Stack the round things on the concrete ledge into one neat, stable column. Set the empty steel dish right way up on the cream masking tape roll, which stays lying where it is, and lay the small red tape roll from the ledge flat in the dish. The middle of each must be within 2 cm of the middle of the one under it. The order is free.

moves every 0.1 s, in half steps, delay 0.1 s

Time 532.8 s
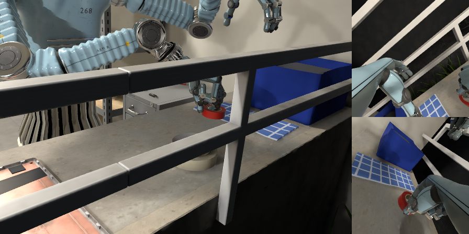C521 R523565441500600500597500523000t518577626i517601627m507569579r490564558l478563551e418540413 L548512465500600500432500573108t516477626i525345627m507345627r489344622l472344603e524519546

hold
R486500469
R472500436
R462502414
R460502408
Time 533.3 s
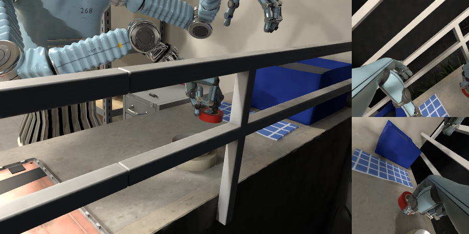C521 R520565432500600500597500523000t518577626i517601627m507569579r490564558l478563551e414540410 L548512465500600500432500573108t516477626i525345627m507345627r489344622l472344603e524519547

R459502406
R460500408
R466500425
R476502445
R487500471
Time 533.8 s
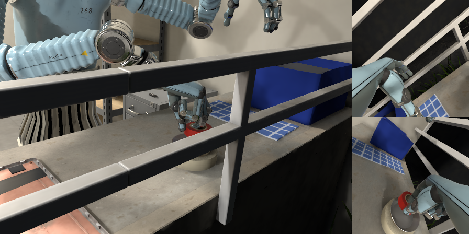C521 R510566409500600500597500523000t518577626i517601627m507569579r490564558l478563551e402536403 L548512465500600500432500573108t516477626i525345627m507345627r489344622l472344603e524519546

R497500491
hold
hold
R499516503
R497534503
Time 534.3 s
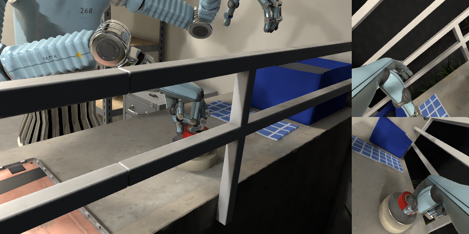C521 R509566406500600500597500523000t518577626i517601627m507569579r490564558l478563551e401536402 L548512465500600500432500573108t516477626i525345627m507345627r489344622l472344603e524519547

R497534503
R499520503
R499510503
hold
R500500500
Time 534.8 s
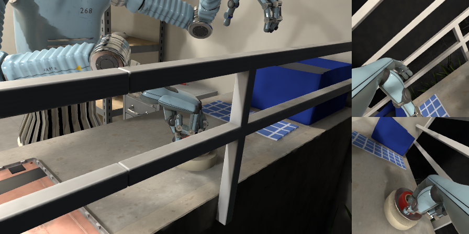C521 R509572407500600500597500523000t518577626i517601627m507569579r490564558l478563551e400539403 L548512465500600500432500573108t516477626i525345627m507345627r489344622l472344603e524519546

hold
Rt500501500i499504500m500499500l501500500
Rt500501500i501504500
Rt499500500i501505501
Ri501505501m500500499
Rt499500500i500504500
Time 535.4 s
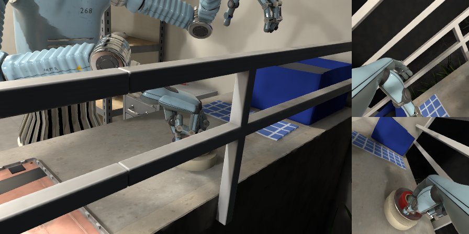C521 R509572407500600500597500523000t519577627i518606628m506569580r490564558l478563551e400539403 L548512465500600500432500573108t516477626i525345627m507345627r489344622l472344603e524519546

Ri499503499
hold
hold
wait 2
R500482500
R500464500
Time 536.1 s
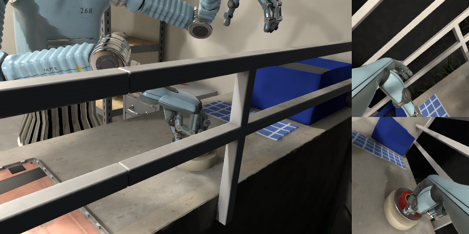C521 R509572407500600500597500523000t519577627i517610627m506570580r490564558l478563551e400539403 L548512465500600500432500573108t516477626i525345627m507345627r489344622l472344603e524519546

R498452501i501500500
R498454501
R500470500i501500500
Ri501500500
R500498500i501500500
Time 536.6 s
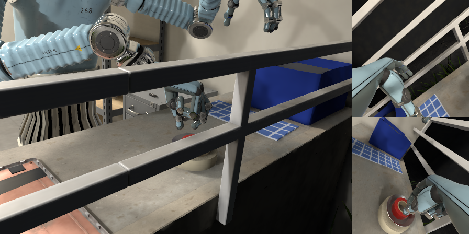C521 R509562407500600500597500523000t519577627i518610627m506570580r490564558l478563551e401535401 L548512465500600500432500573108t516477626i525345627m507345627r489344622l472344603e524519546

Ri501500500
Ri501500500
Ri501500500
R489492500t498484502i497512500m501499502r501499513l502498510
R471478502t498471502i497524500
R454466502t498462500i497529500
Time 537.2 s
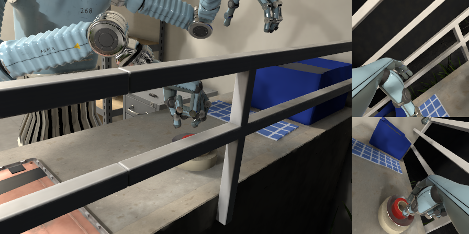C521 R507561407500600500597500523007t518569628i518617628m507569581r491563565l479561557e400534401 L548512465500600500432500573108t516477626i525345627m507345627r489344622l472344603e524519546

R441458502t499475499l501500503
R439454503e448476481
R439454503e451474482
R448460502t500498499i500501500l500500501
R460470502t500498499
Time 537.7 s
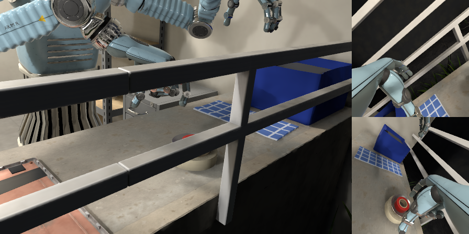C521 R492549407501600499597499522051t516538628i516642628m507569581r491563571l480561562e387530396 L548512465500600500432500573108t516477626i525345627m507345627r489344622l472344603e524519547

R475480501
R488492502
R496498501
hold
hold
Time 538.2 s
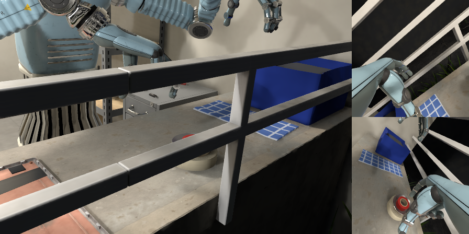C521 R488546408500600500597500523053t516536627i516642628m507569581r491563571l479561563e383528395 L548512465500600500432500573108t516477626i525345627m507345627r489344622l472344603e524519547

hold
hold
hold
hold
hold
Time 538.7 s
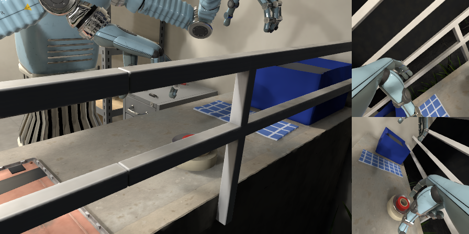C521 R488546408500600500597500523053t516536627i516642628m507569581r491563571l479561563e383528395 L548512465500600500432500573108t516477626i525345627m507345627r489344622l472344603e524519547

done
